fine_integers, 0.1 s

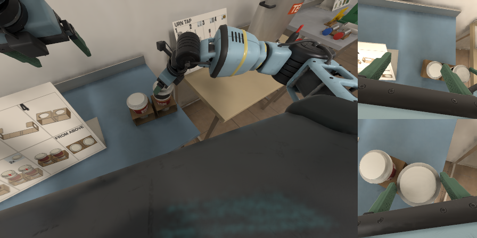R 555 -89 154, 41 34 -84, 65 -76 0, 91. L 526 158 349, 54 5 -84, 9 -100 -1, 104. Base. Head -19 59. Camera 156 -23 522, 49 -17 -86, -33 -94 0
55489,-8941,15353,-26718,-9866,-7788,9067,52574,15786,34899,-29819,-1264,-8742,10387,0,0,0,-3395,10284

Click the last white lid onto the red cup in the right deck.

54756,-7784,13887,-26721,-9860,-7765,8328,52584,15777,34894,-29821,-1262,-8744,10387,3,14,-1,-3383,10279
